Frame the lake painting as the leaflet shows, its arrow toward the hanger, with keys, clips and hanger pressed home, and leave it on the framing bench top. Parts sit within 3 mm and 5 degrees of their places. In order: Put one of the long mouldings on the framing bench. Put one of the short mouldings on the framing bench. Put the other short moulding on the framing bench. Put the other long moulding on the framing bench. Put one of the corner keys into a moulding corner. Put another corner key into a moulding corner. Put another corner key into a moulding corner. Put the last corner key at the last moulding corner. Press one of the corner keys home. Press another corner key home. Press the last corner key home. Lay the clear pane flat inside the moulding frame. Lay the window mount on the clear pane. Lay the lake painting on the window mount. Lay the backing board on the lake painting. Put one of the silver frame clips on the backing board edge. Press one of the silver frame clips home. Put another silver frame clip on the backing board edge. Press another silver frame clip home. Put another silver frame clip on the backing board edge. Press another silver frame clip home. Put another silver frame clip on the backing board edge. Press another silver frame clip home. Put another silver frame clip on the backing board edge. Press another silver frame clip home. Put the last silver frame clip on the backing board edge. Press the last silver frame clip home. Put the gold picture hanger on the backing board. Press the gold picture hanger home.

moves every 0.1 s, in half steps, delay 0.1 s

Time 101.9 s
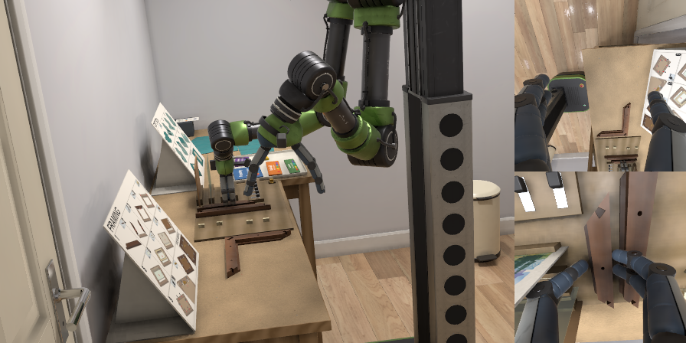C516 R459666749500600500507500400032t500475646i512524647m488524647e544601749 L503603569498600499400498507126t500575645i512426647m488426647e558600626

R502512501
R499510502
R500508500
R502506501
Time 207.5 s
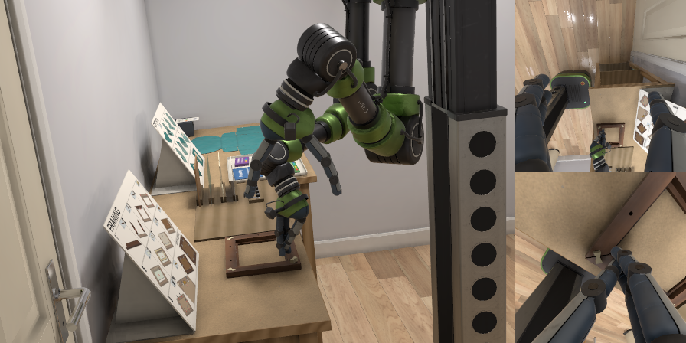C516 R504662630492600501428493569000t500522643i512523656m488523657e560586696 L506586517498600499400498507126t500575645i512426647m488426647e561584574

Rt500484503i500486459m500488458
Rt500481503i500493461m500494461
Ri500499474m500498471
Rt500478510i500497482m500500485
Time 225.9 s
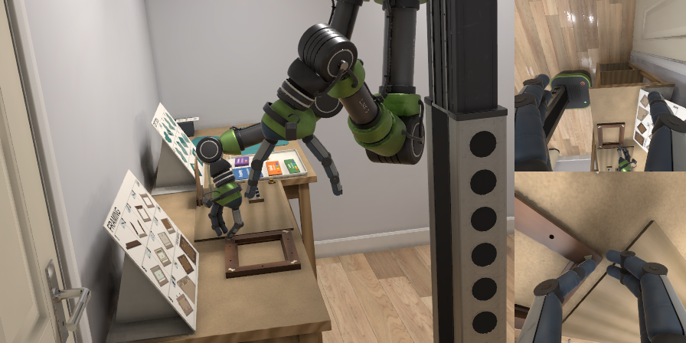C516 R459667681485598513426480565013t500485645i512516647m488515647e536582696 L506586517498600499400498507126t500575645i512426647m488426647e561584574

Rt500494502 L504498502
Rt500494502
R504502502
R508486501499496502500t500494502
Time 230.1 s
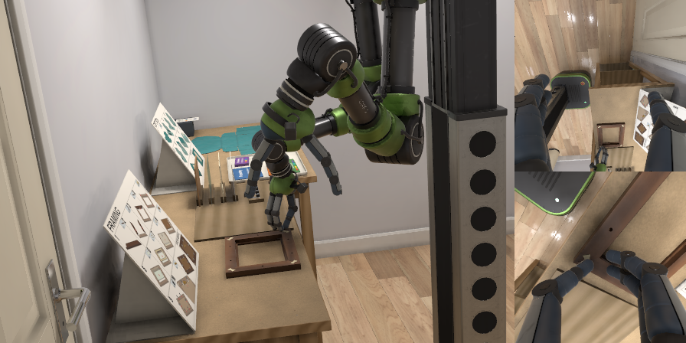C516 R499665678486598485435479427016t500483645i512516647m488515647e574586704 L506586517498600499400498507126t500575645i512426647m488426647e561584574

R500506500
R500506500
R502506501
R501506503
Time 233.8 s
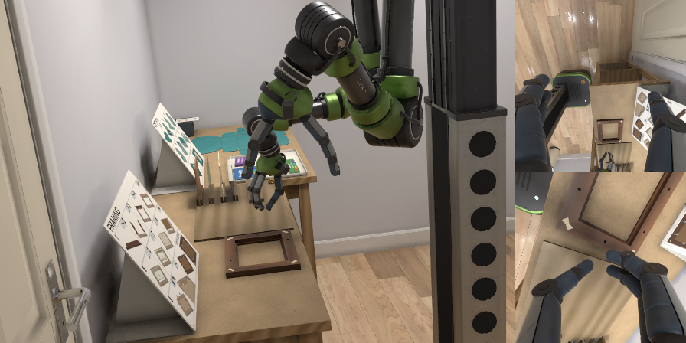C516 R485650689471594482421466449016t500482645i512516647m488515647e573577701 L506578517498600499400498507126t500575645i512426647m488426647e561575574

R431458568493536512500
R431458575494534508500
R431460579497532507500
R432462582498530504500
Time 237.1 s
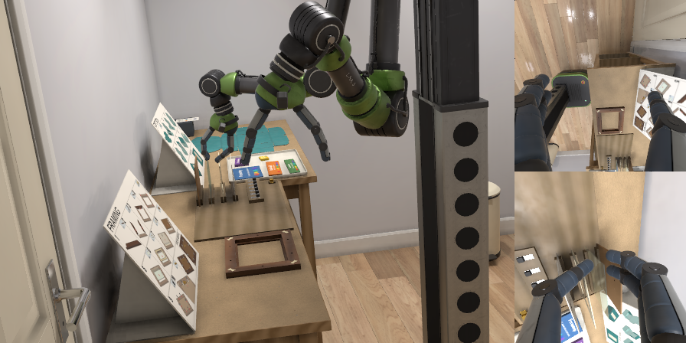C516 R449630755458591497409458495016t500482645i512516647m488515647e540575734 L504578543498600499400498507126t500575645i512426647m488426647e559575601

hold
hold
hold
hold
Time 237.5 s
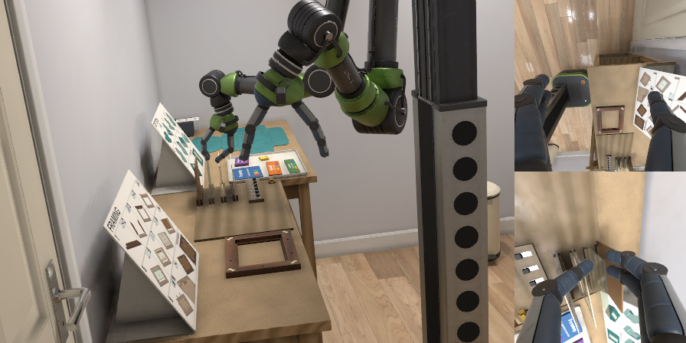C516 R449631757458591497409458495016t500482645i512516647m488515647e540575734 L504577545498600498400498507126t500575645i512426647m488426647e559575602

hold
hold
R496502520500500496500
R490504537501500492500
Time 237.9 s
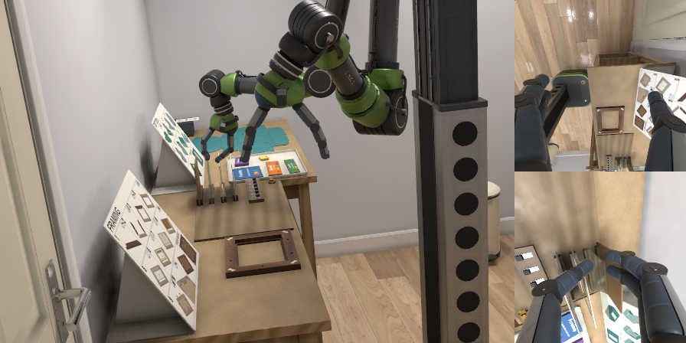C516 R449631756458591497409458495016t500482645i512516647m488515647e541575734 L504578544498600499400498507126t500575645i512426647m488426647e559575602

R483504560502500486500
R478508577502500481500
R473510588501500477500
R474512591502500475500
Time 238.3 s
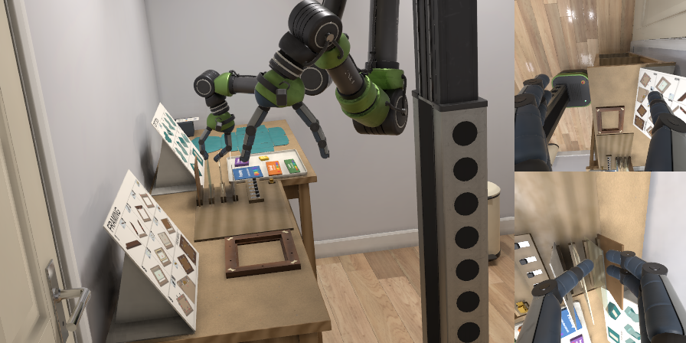C516 R447632764464593497407464495016t500482645i512516647m488515647e533572737 L504578545498600499400498507126t500575645i512426647m488426647e559575602

R475512583503500473500
R479510569503500468500
R482508551503500468500
R487504536504500471500
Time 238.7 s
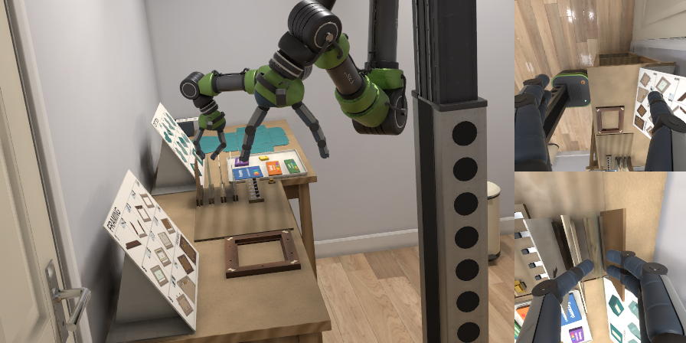C516 R443635778479598498402479495016t500482645i512516647m488515647e518564746 L504577545498600498400498507126t500575645i512426647m488426647e559575602

R492504523503500477500
R496500515503500484500
hold
R500498504
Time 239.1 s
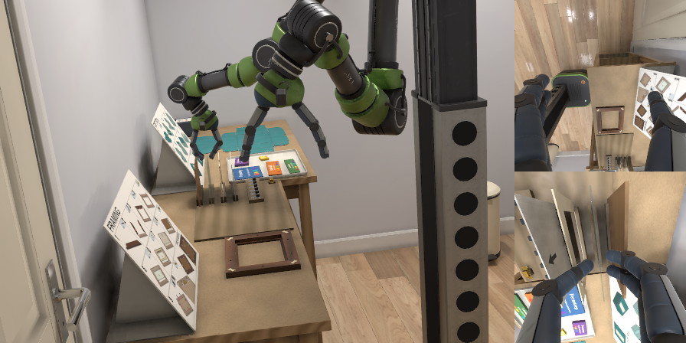C516 R441636783493600499400493494016t500482645i512516647m488515647e505554751 L504578545498600499400498507126t500575645i512426647m488426647e559575602

hold
hold
hold
hold
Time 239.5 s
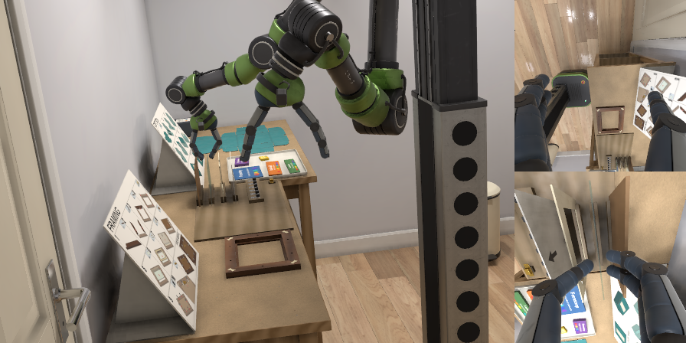C516 R441636784495600499400495494016t500482645i512516647m488515647e503552752 L504577545498600499400498507126t500575645i512426647m488426647e559575602

hold
R503498497
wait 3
R503500499
R503504499501500498500
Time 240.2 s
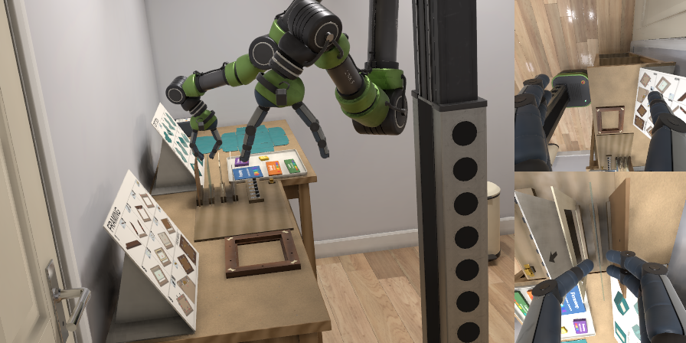C516 R441636783495600499400495494016t500482645i512516647m488515647e503553752 L504577545498600499400498507126t500575645i512426647m488426647e559575602

R503510499499498497500
R503514499500498496500
R504518500
R503518499
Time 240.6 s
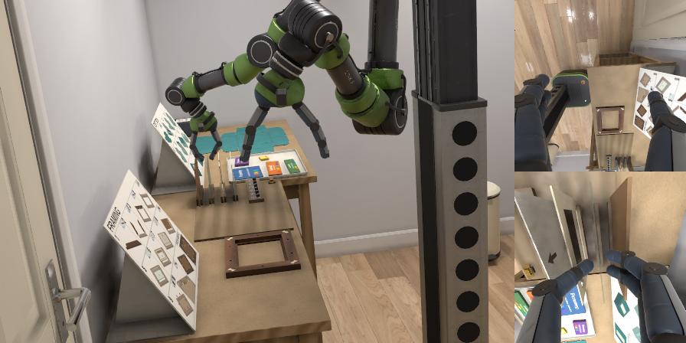C516 R441638783497600499400497494016t500482645i512516647m488515647e501550753 L504577545498600499400498507126t500575645i512426647m488426647e559575602

R503516499501500498500
R503514497501500498500
R503508497
R505506498499500497500
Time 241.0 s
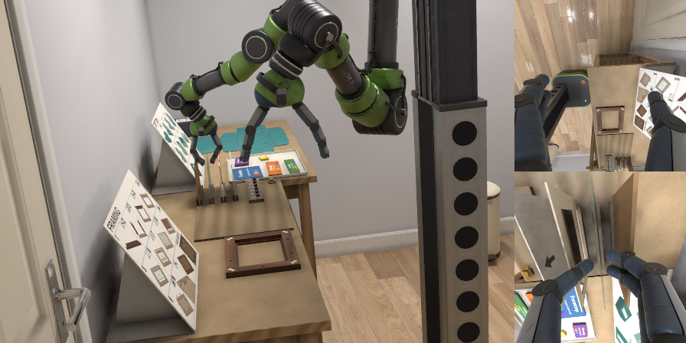C516 R441640783498600500400498493016t500482645i512516647m488515647e498547753 L504577545498600499400498507126t500575645i512426647m488426647e559575602

hold
hold
hold
hold
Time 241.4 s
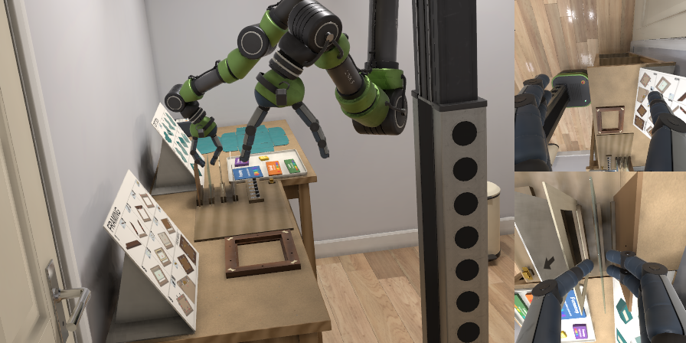C516 R441642783499600499400499493016t500482645i512516647m488515647e496544754 L504577545498600499400498507126t500575645i512426647m488426647e559575602

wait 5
Rt500505500i500495500m500495500
hold
R504496500t500505500i500495500m500495500
Rt500505500i500495500m500495500
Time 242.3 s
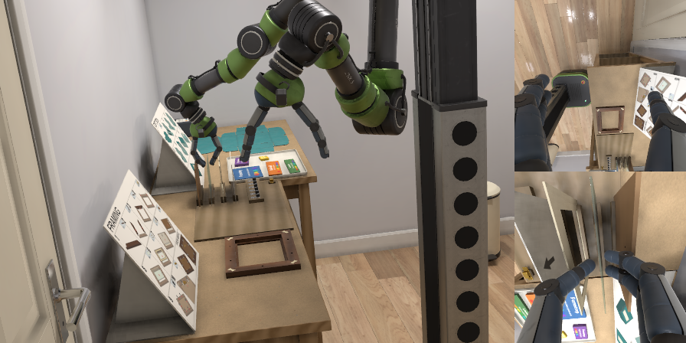C516 R441642783499600499400499493010t500486645i512513647m488512647e495544754 L504577545498600499400498507126t500575645i512426647m488426647e559575602

Rt500505500i500495500m500495500
Rt500505500i500495500m500495500
Rt500503500i500497500m500498500
Rt500505497i500496498m500495498
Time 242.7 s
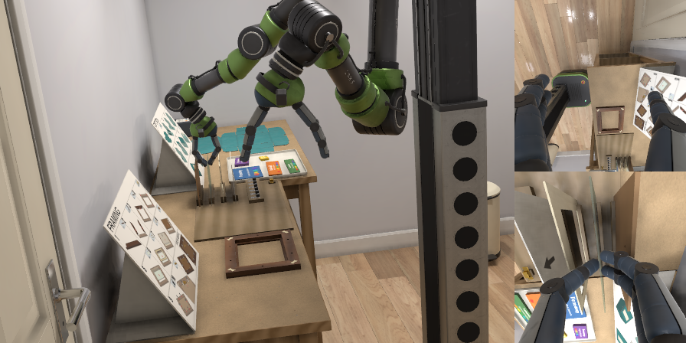C516 R441641783499600499400499493000t500491646i512508647m488508647e496544754 L504577545498600499400498507126t500575645i512426647m488426647e559575602

Rt500510494i500492496m500491495
Rt500514492i500489494m500488494
Ri500490495m500489495
Rt500513494
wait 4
R503494499
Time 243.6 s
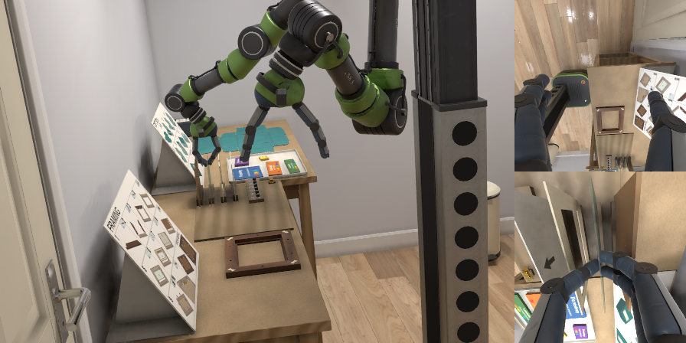C516 R441641783499600499400499493000t500492644i512506646m488506646e496544754 L504577545498600498400498507126t500575645i512426647m488426647e559575602

R504488500501500503500
R504482500
R506478501500500504500
R504474500500500504500
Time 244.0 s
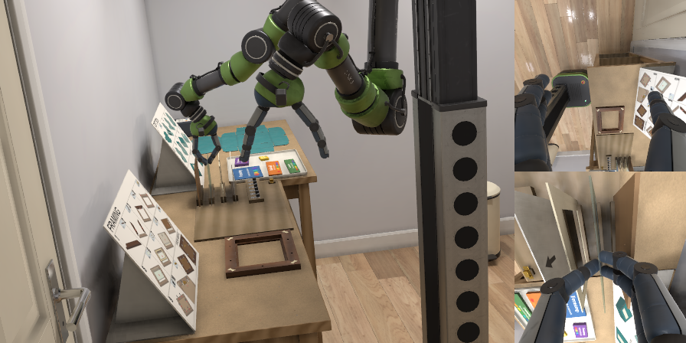C516 R441640783498600499400498493000t500492644i512506646m488506646e498548753 L504577545498600498400498507126t500575645i512426647m488426647e559575602

R504474500500500504500
R505476498
R504478500500500504500
R504484500
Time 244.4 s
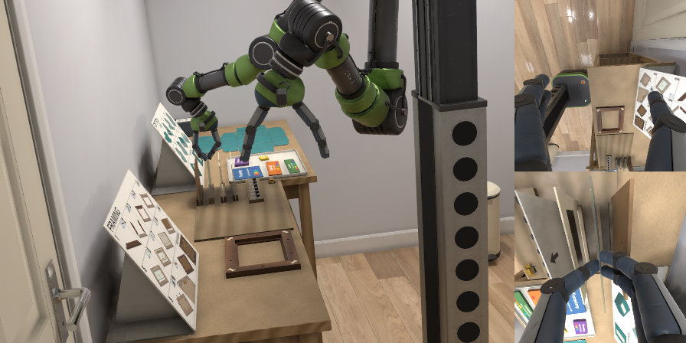C516 R442636783496600499400496493000t500492644i512506646m488506646e503552752 L504577545498600499400498507126t500575645i512426647m488426647e559575602

R502488501
R503492499
hold
hold
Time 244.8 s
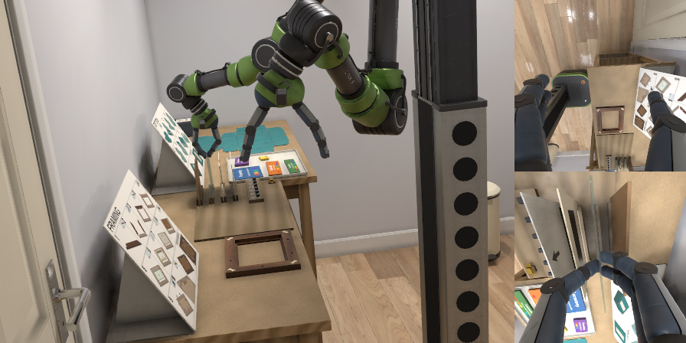C516 R442634783495600500400495494000t500493644i512506646m488506646e505554751 L504577545498600499400498507126t500575645i512426647m488426647e559575602

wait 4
R502500501
hold
hold
hold
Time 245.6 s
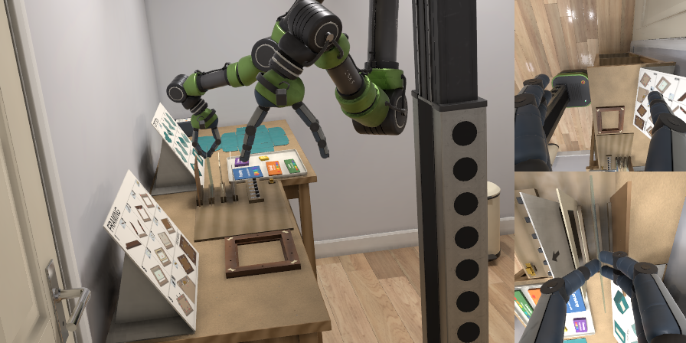C516 R441635783495600500400495493000t500493644i512506646m488506646e505554751 L504577545498600499400498507126t500575645i512426647m488426647e559575602

R503498493500500504500
R507496483499500508500
R513496471498500514500
R517496461498500521500
R517496455499500523500m500488494
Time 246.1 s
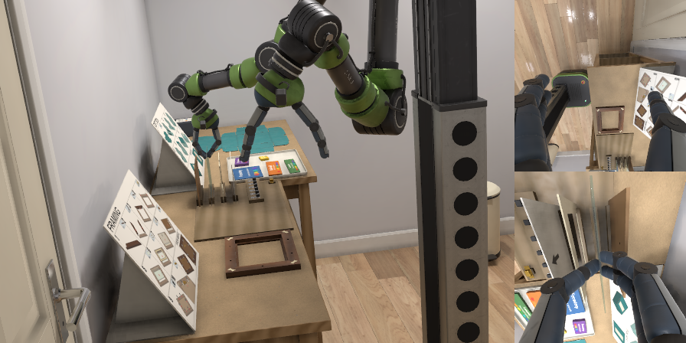C516 R442634781491600499401491494000t500493644i512506646m488506646e509558749 L504577545498600498400498507126t500575645i512426647m488426647e559575602

R519496451498500525500
R517496444499500523500
R519498436497500523500
R519498421497500523500
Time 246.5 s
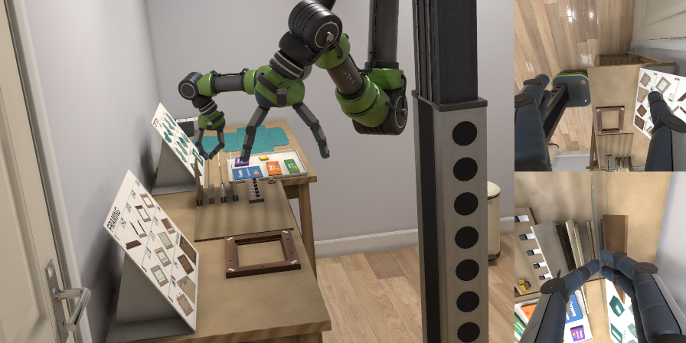C516 R444634773478597499403478494000t500493644i512506646m488506646e521566743 L504577545498600499400498507126t500575645i512426647m488426647e559575602

R521500411498500521500
R520500402498500519500
R520500398498500514500
R520500398499500513500
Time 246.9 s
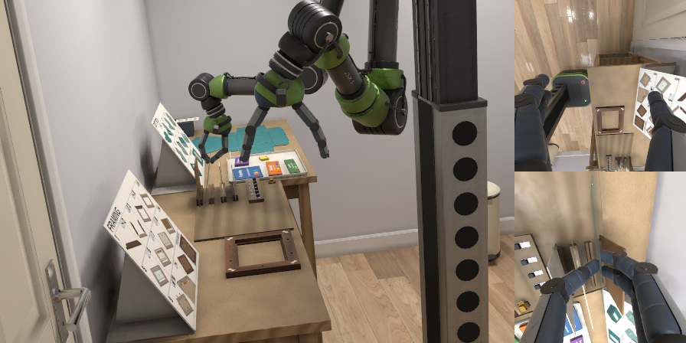C516 R446634759466594498406466494000t500493644i512506646m488506646e533572736 L504578545498600499400498507126t500575645i512426647m488426647e559575602

R520500398497500512500
R521500400498500510500
R523500401498500510500
R529500402499500508500
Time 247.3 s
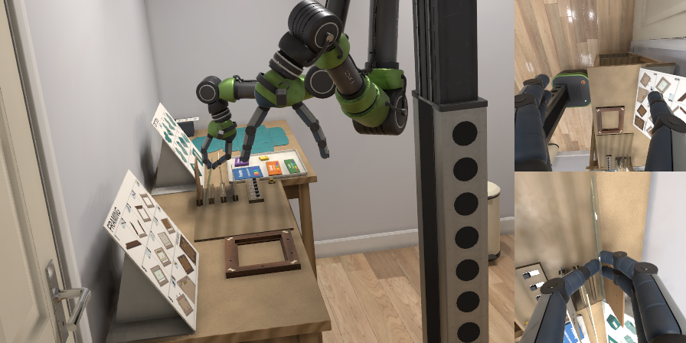C516 R449634742460592498408460494000t500493644i512506646m488506646e542575731 L504578545498600499400498507126t500575645i512426647m488426647e559575602

R534500401
R539500404498500506500
R541502404
R542502407498498506500
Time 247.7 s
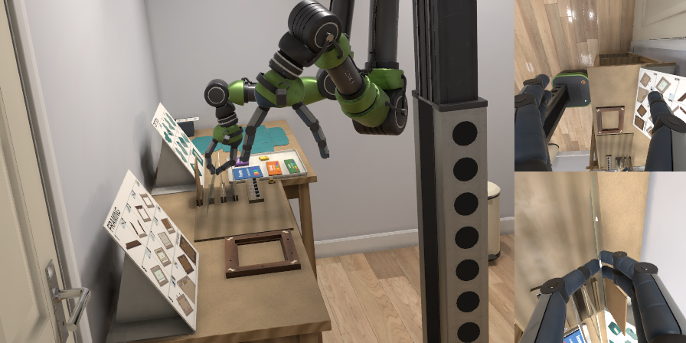C516 R454634724456590498410456495000t500493644i512506646m488506646e551577727 L504578545498600499400498507126t500575645i512426647m488426647e559575602

R544502408
R542500407498498506500
R544502408498500504500
R545502406498500504500
